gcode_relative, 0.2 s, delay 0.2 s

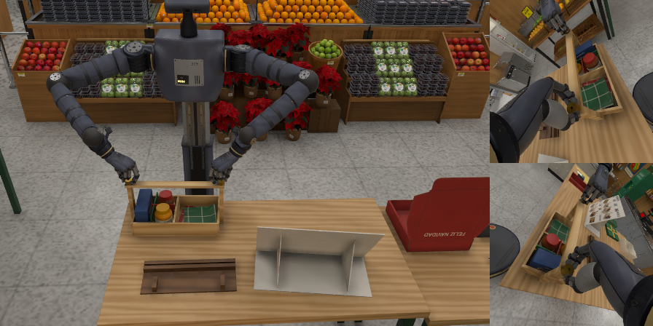R 455 -226 220, 0 0 -100, 13 99 0, 19, tips 14 31 123, 24 65 125, 6 63 124, -10 41 57, -22 41 52. L 448 143 219, 0 1 -100, -29 96 1, 18, tips 17 -30 123, 24 -62 124, 6 -65 124, -10 -42 56, -22 -42 51. Base. Camera 1832 192 1231, -83 3 -56, 1 100 2

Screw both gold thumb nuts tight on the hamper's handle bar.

T1 G91 G1 X0.4 Y0.8 Z1.1 A0.1 B-0.3 C-10.8 S4.1
T1 M100 (thumb) 0.1 1.4 -0.6
T1 M100 (ring) 0.4 1.7 -0.8
T2 G91 G1 X0.1 Y0.0 Z0.3 A-0.2 B0.3 C-11.5 S2.7
